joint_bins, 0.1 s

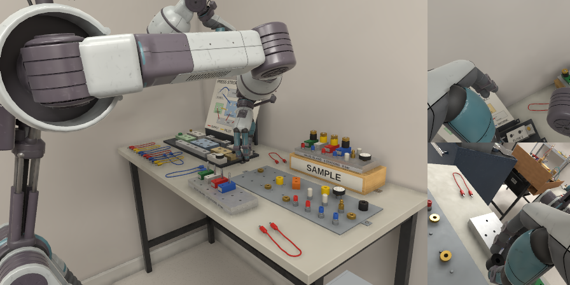R joints 107 14 -112 74 -62 103 32, 653 -36 983, -2 -2 -100, -90 -43 3, 19, tips 21 37 153, 33 78 155, 9 77 154. L joints 91 35 -45 102 52 -105 45, 752 158 1326, 0 0 -100, -100 0 0, 119, tips 22 14 152, 30 -130 154, 6 -130 154. Torso joints 534. Camera -126 -869 1372, 58 76 -29, 78 -62 -7

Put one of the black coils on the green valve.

128 123 130 133 131 125 137 11 128 128 128 128 128 128 128 128 128 128 128 128 128 128 128 128 255 128 128 128 128 128 128 128 128 128 128
